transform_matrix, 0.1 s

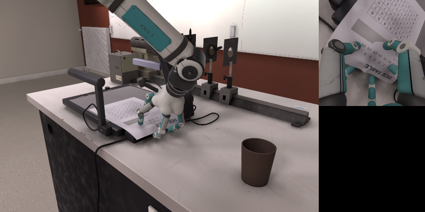R 344 -541 43, 41 41 -82, 49 -85 -18, 89, tips 0 -53 147, 50 -16 147, 31 43 147, -31 43 146, -51 -16 147. Camera -420 -603 379, 94 6 -35, 6 -100 -2
matrix: 0.771 0.489 0.407 0.344 0.326 -0.853 0.407 -0.541 0.546 -0.181 -0.818 0.043; gripper: 0.089; thumb: 0.000 -0.053 0.147; index: 0.050 -0.016 0.147; middle: 0.031 0.043 0.147; ring: -0.031 0.043 0.146; little: -0.051 -0.016 0.147

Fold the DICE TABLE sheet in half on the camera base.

matrix: 0.771 0.490 0.408 0.349 0.326 -0.853 0.407 -0.535 0.547 -0.181 -0.817 0.053; gripper: 0.087; thumb: 0.000 -0.051 0.147; index: 0.048 -0.015 0.147; middle: 0.030 0.042 0.147; ring: -0.030 0.042 0.146; little: -0.049 -0.016 0.147
